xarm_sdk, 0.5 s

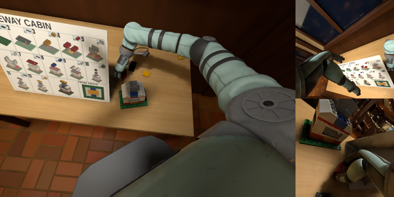R 515 -159 718, 0 0 -100, -41 91 0, 27, tips 13 18 105, 17 57 105, 4 57 105. L 468 3 1178, 0 0 -100, -100 0 0, 81, tips 13 10 103, 18 -89 104, 3 -90 105. Base. Head -30 55. Camera 161 -37 1269, 31 -29 -91, -49 -87 11
right.set_servo_cartesian([514.7, -158.9, 717.8, 180.0, 0.0, -155.8])
right.set_gripper_position(283)
right.move_thumb(12.7, 17.6, 104.6)
right.move_index(17.4, 56.6, 105.4)
right.move_middle(3.6, 57.5, 105.2)
left.set_servo_cartesian([467.7, 3.1, 1178.1, -179.9, 0.1, -90.0])
left.set_gripper_position(850)
left.move_thumb(12.7, 10.3, 103.3)
left.move_index(17.8, -89.0, 104.3)
left.move_middle(3.4, -89.5, 105.2)
base.move(0.0, 0.0, 0.0)
head.move(-30.0, 55.0)

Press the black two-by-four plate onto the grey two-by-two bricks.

right.set_servo_cartesian([525.1, -166.7, 724.6, 179.9, 0.0, -154.3])
right.set_gripper_position(130)
right.move_thumb(13.7, 31.4, 101.8)
right.move_index(17.0, 47.0, 102.6)
right.move_middle(3.7, 52.9, 103.8)
left.set_servo_cartesian([467.8, 3.0, 1178.0, -179.9, 0.1, -90.0])
base.move(0.0, -0.1, 0.0)
head.move(-29.9, 54.9)
